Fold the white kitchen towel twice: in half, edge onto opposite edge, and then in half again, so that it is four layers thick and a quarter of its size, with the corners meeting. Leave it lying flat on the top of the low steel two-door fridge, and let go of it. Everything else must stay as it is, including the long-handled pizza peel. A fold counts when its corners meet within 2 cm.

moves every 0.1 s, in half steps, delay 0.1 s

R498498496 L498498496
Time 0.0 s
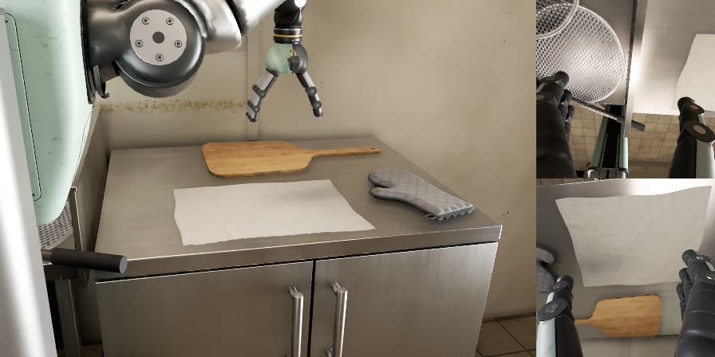C521 R511568526500600500402500478126t500425645i523574647m500574647r477574647e530478455 L395561524500600500598500522126t500576645i523426647m500426647r477426647e351472461

Li500498499r500498499
Li500490495r500490495
Li500486493r500486493
Li500480489r500480489
Li500485491r500485491
Li500487491r500487491
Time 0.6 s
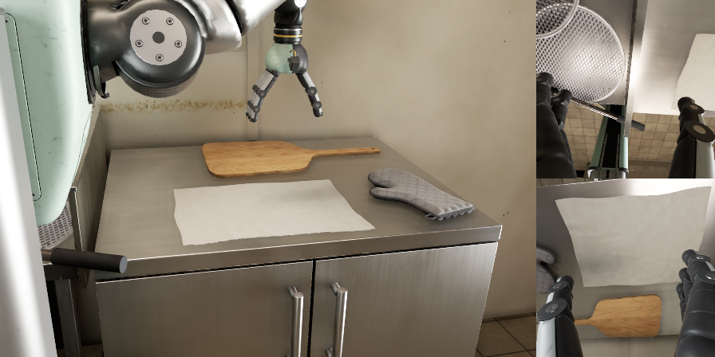C521 R511568526500600500402500478126t500425645i523574647m500574647r477574647e530478455 L395561524500600500598500522126t500576645i523406636m500426647r477406636e351472461

Li500491493r500491493
hold
Li500497497r500497497
Ri500503499r500503499
Ri500511495r500511495
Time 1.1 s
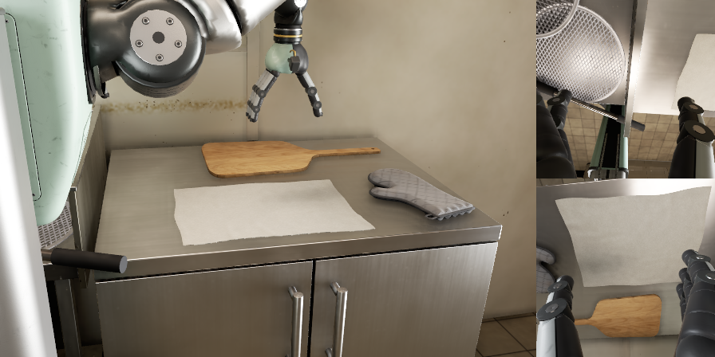C521 R511568526500600500402500478126t500425645i523574647m500574647r477574647e530478455 L395561524500600500598500522126t500576645i523399631m500426647r477399631e351472461

Ri500517491r500517491 Li500497497r500497497
Ri500521487r500521487
Ri500517489r500517489
Ri500511492r500511492
Ri500507494r500507494
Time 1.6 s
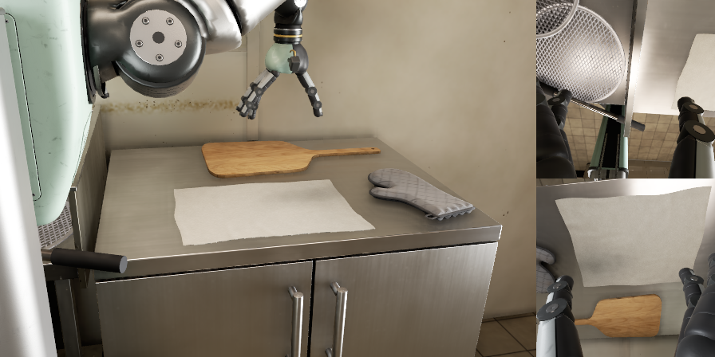C521 R511568526500600500402500478126t500424645i523598633m500574647r477598633e530478455 L395561524500600500598500522126t500576645i523400631m500426647r477400631e351472461

hold
Li500498498r500498498
R493502496500496500500t500504500m500496500 Lt500496500m500504500
R486510495500490500500t500507500m500493500 Lt500493500m500507500
R476520491501484499500t500510500i500501500m500490500r500501500 Lt500490500m500510500
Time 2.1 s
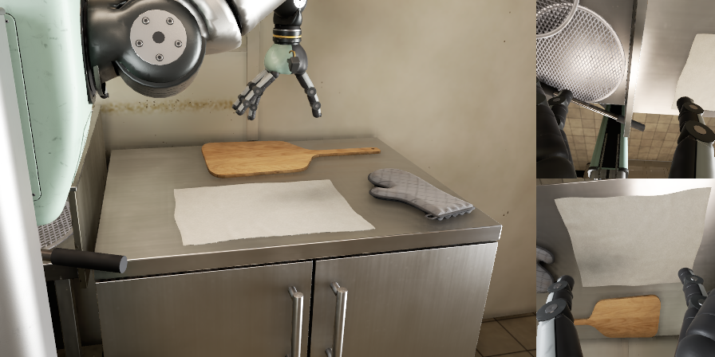C521 R510569526500600500403500475124t500428645i523602629m500570647r477602629e529478455 L395561524500600500598500522124t500572645i523400632m500430647r477400632e351472461

R467528489501478499500t500511500m500490500 Lt500489500m500510500
R464534489500474500500t500509500m500490500 Lt500491500m500511500
R464534489501472501500t500508499m500490499 Lt500492500m500511500
R467532489501472501500t500506499m500489499 Lt500494500m500511500
R468530490500472500500t500506500m500489500 Lt500494499m500511500
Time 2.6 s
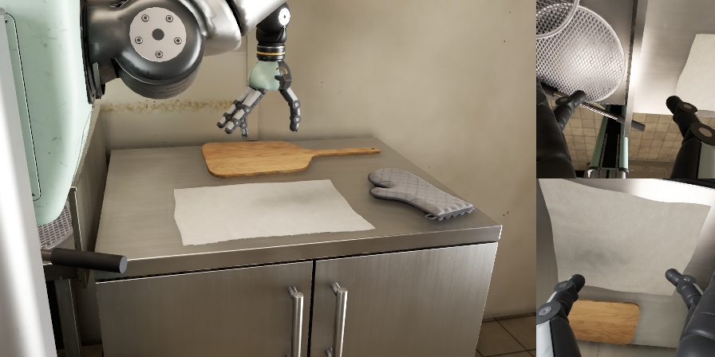C521 R501579523500600501412500452095t500441645i523603629m500553646r477603629e529480458 L395561524500600500598500522095t500559646i523400632m500447647r477400632e351472461

R468532490500472500500t500507500m500489500 Lt500494499m500511500
R468532490501474501500t500508500m500489500 Lt500493499m500511500
R470530489501474501500t500509500m500489500 Lt500492500m500511500
R471528490500472500500t500509500m500488500 Lt500491500m500512500
R471528490500472500500t500509500m500488500 Lt500491500m500512500
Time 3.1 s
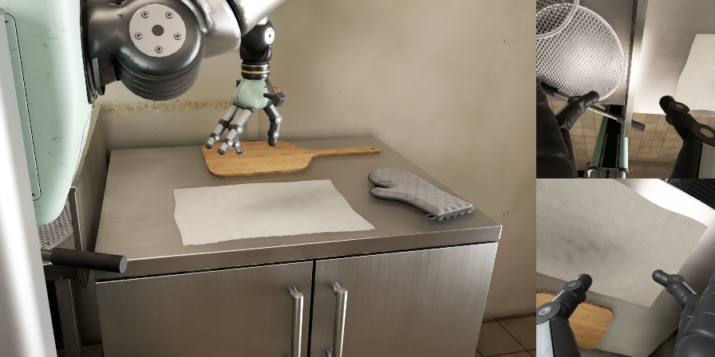C521 R493588522500600501427500431069t500451645i523603629m500537647r477603629e526481463 L395561524500600500598500522069t500550645i523400632m500463647r477400632e351472461

R473528491503472500500t500509500m500489500 Lt500491500m500511500
R473530491501472501500t500509500m500495500 Lt500491500m500505500
R473528491500472500500t500509500m500496500 Lt500491500m500504500
R474528490500472500500t500510500 Lt500490500
R476528491500474500500t500511500m500498500 Lt500489500
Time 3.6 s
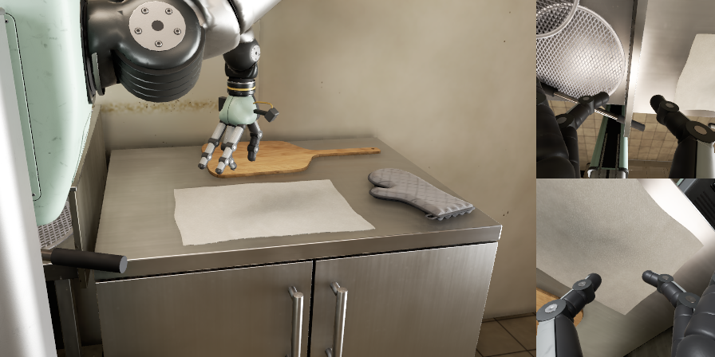C521 R486596520500600501448501415047t500463645i523603629m500527646r477603629e523482468 L395561524500600500598500522047t500537645i523400632m500473647r477400632e351472461

R476526491503474500500t500502499m500496499 Lt500498500m500504499
R476526491503472500500t500504499i500498502m500491498r500498502 Lt500496499i500499499m500509498r500499499
R477526493500472500500i500499500m500500501r500499500 Lt500498500i500497497m500500499r500497497
R477526493500472500500t500502500m500500501 Lt500499499m500499500
R478524494500472500500t500505499i500499500m500497499r500499500 Lt500496499i500497497m500502499r500497497
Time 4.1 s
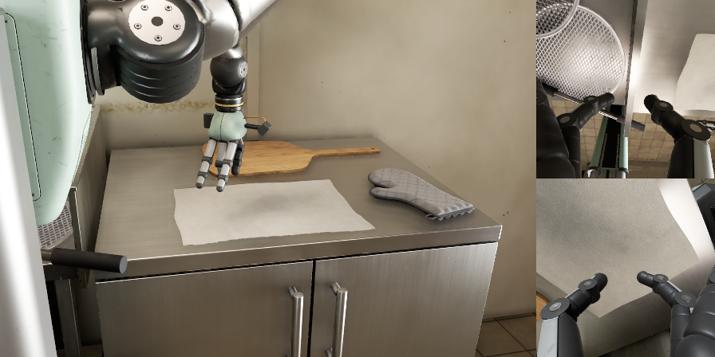C521 R480604519500600501472501404037t500469645i523600632m500524647r477600632e518484473 L395561524500600500598500522037t500532645i523401632m500477646r477401632e351472461

R480524492500474500500t500503500i500504496m500503500r500504496 Lt500498500i500496497m500497501r500496497
R480524492501474501500i500504496m500503500r500504496 Lt500499500m500499500
R480524492503472500500i500507494r500504496 Lt500497500i500498498m500503500r500498498
R480524492501472499500i500504496r500504496 Lt500494499i500503502m500510498r500503502
R480524492500472500500r500504496 Lt500492499i500506505m500512497r500506505
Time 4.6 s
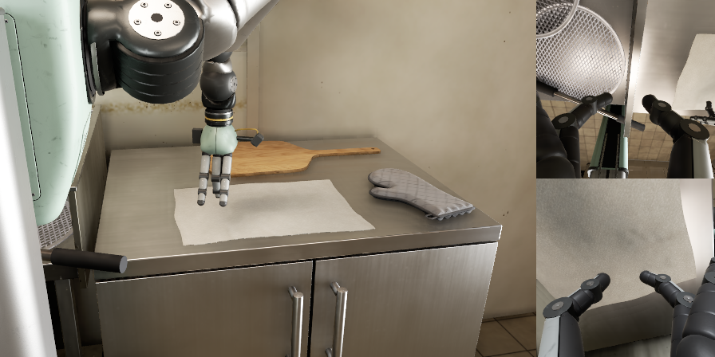C521 R474611517500600502497502400036t500472645i523601631m500525646r477598633e513486479 L395561524500600500598500522031t500528644i523400631m500479646r477400631e351472461

R481524494500472500500i500502498r500506494 Lt500500501i500498498m500495501r500498498
R481524494500474500500i500502498 Lt500502501m500490502
R484518494501478499500r500504496
R486514495503482500500r500504496
R491508495501488501500
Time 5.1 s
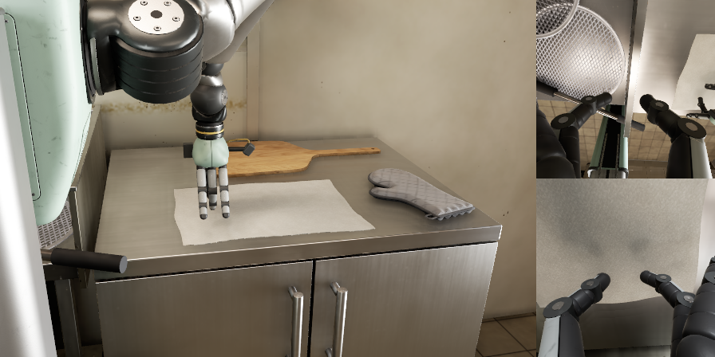C521 R470618516500600502520502402036t500472645i523599633m500525646r477598633e508488483 L395561524500600500598500522035t500527645i523398629m500475646r477398629e351472461

Ri500503498r500504496
R499498499500500500500
Ri500504496
hold
Ri500502498r500504496
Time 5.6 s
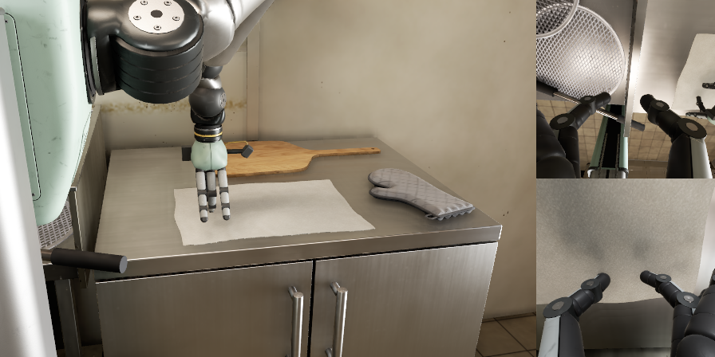C521 R470618516500600502522502402036t500472645i523602630m500525646r477598633e508488484 L395561524500600500598500522036t500527645i523398629m500474646r477398629e351472461

hold
R498496496 L497498494
R498494496 L495498493
R498496496r500504496
hold
hold
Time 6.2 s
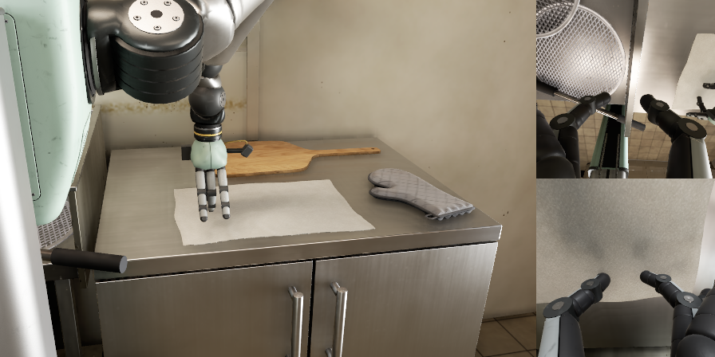C521 R470618516500600502522502402036t500472645i523603629m500525646r477598633e508488483 L394561524500600500598500522036t500527645i523398629m500474646r477398629e350472461

R499514499
R500530497r500504496
R500536497
R500534497
R497528497
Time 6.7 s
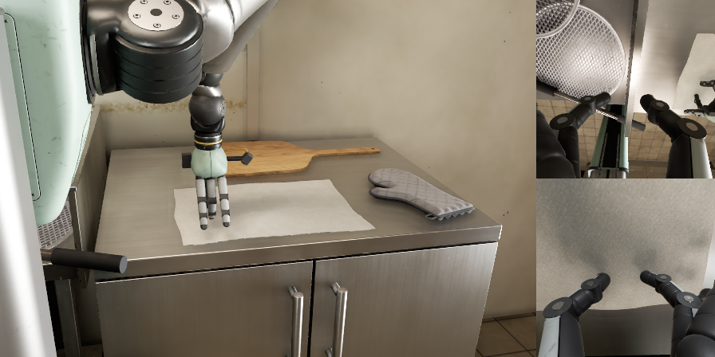C521 R470624516500600502522502402036t500472645i523603629m500525646r477597634e506493486 L394561524500600500598500522036t500527645i523398629m500474646r477398629e350472461

R498520496r500504496
R500518494r500505495
Rt500503500i500498502m500496500r500504496
Rt500506499i500494505m500492499r500501499 L500500503
Rt500508499m500490499r500497502
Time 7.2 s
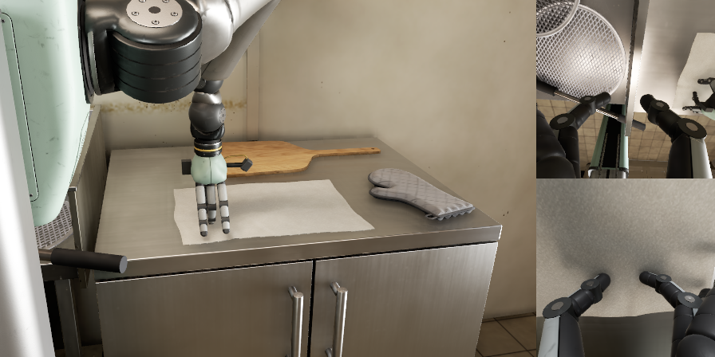C521 R469626516499600503522503402032t500473644i523602629m500523644r477597634e506494487 L394561523500600500598500522036t500527645i523398629m500474646r477398629e351472461

Rt500507499i500494505m500492499r500495503
Ri500494505m500497500r500496503
Rt500502501i500494505m500501501
Rt500500502i500493505m500503502r500502498
R502512489t500499502i500497502m500505503r500504497
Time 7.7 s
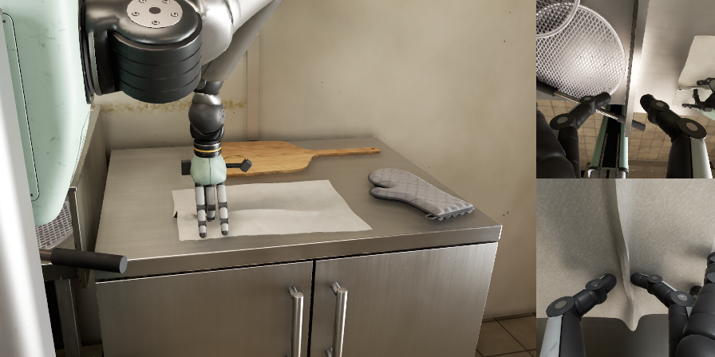C521 R469626517499600504522504402016t500480642i523593637m500514643r477589640e506494487 L394561524500600500598500522036t500527645i523398629m500474646r477398629e351472461

R494506483496498499500t500498502i500501499r500506496 L499500499
R483502474t500498502i500502498m500505503r500508494
R470502465496496499500i500503498m500505502r500508494
R463504461499496499500i500504497r500507495e479508514
R464504465499496499500i500504497m500504502r500506495e492518512
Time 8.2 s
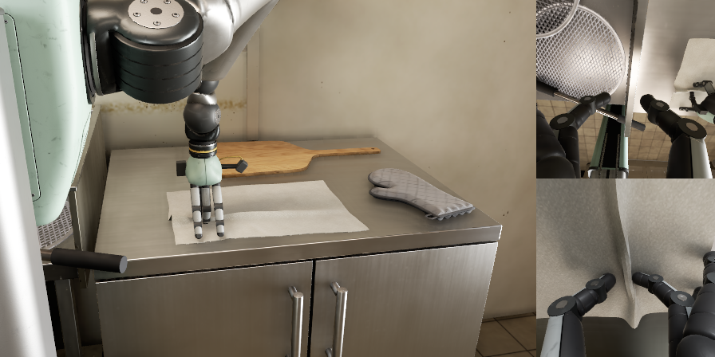C521 R465626512499600503524503403020t500479643i523593637m500516645r477594637e504493488 L394561524500600500598500522036t500527645i523398629m500474646r477398629e351472461

R473500470i500504497r500505496e502524507 L501500496500498500500
R486484482t500499501e508504497 L513506495501492499500
R501462496i500503498m500503501r500501499 L525514493501486499500
R523444507t500497501i500505495m500505501r500503497 L540522488500476497500
R546440515t500495501m500507501 L552528485501470496500
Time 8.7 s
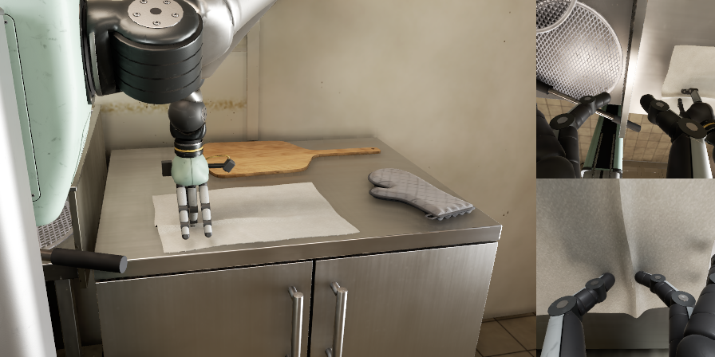C521 R461621509500600502525502403025t500477644i523599633m500520646r477599632e508491485 L398564524501600500595499530036t500527645i523398629m500474646r477398629e352475463

R568450524m500506500 L556532486503468497500
R582462532i500504496 L555532488503468497500
R588476534t500498500i500504496 L555530488501468496500
R588486537e527496473 L555530488500470494500
R588490537 L553526489500472497500
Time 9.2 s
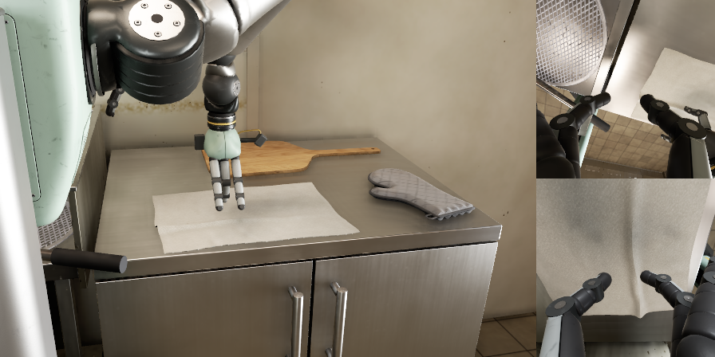C521 R482610517499600502525502403035t500473645i523598633m500526646r477602629e521487473 L414572520504600501582496557036t500527645i523398629m500474646r477398629e358483467

R589492535 L550524489500474497500
R591494534i500504496 L550522486501474496500
R591496534 L549524488501474496500
R588496534 L546528488500472497500
R584496533 L543532488498470496500
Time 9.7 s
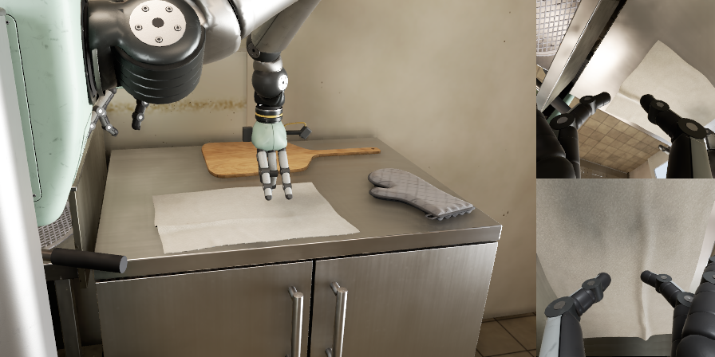C521 R507609527499600502525502403036t500472645i523598633m500526646r477602629e526489469 L428579518506600502565494576036t500527645i523398629m500474646r477398629e367491469

R572498528i500504496 L536534490500468494500
R561500523 L529538492500466494500
R546502518 L524540492500466494500
R539502514 L520544493500466494500
R536506511i500504496 L517546494500466494500
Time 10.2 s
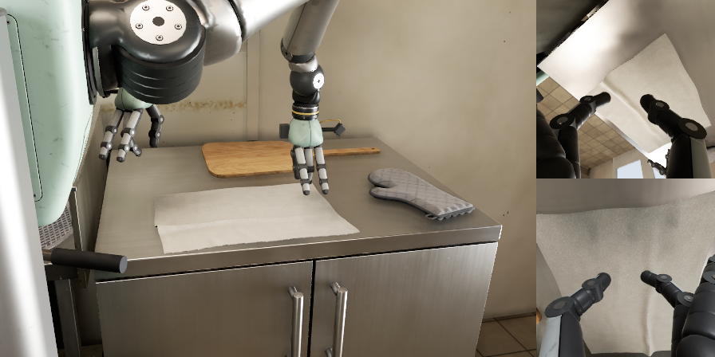C521 R524610534499600502525502403036t500472645i523598633m500526646r477602629e526492470 L437590516509600504538493592036t500527645i523398629m500474646r477398629e371501472

R532508510 L515548495498466493500
R527510509 L514548494497464494500
R524510509 L511548494497464494500
R523510507i500504496 L510548495498466496500
R522510506 L510550495497466494500
